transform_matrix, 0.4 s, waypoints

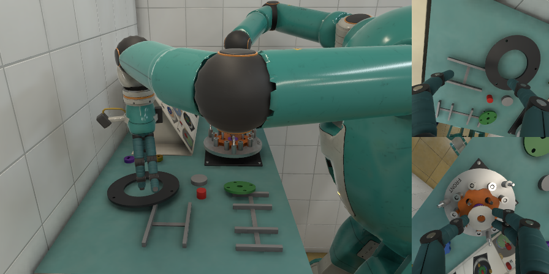R 372 -192 101, 2 2 -100, 60 80 3, 38, tips 0 -28 145, 12 28 146, -12 27 146. L 538 149 120, 0 0 -100, 37 -93 0, 120, tips 0 58 145, 12 -55 147, -12 -104 128. Base. Camera 325 733 452, 13 -91 -39, -99 -14 0
right matrix: -0.797 0.604 0.020 0.372 0.604 0.797 0.021 -0.192 -0.003 0.029 -1.000 0.101; gripper: 0.038; thumb: 0.000 -0.028 0.145; index: 0.012 0.028 0.146; middle: -0.012 0.027 0.146
left matrix: 0.931 0.365 0.000 0.538 0.365 -0.931 0.000 0.149 0.000 0.000 -1.000 0.120; gripper: 0.120; thumb: 0.000 0.058 0.145; index: 0.012 -0.055 0.147; middle: -0.012 -0.104 0.128
base: 0.000 0.000 0.000

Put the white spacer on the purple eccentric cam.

right matrix: -0.795 0.606 -0.002 0.372 0.606 0.795 0.027 -0.193 0.018 0.020 -1.000 0.098; gripper: 0.024; thumb: 0.000 -0.017 0.143; index: 0.012 0.019 0.145; middle: -0.012 0.019 0.145
left matrix: 0.931 0.365 -0.001 0.537 0.365 -0.931 0.000 0.149 -0.001 0.000 -1.000 0.120; index: 0.012 -0.054 0.147; middle: -0.012 -0.105 0.127
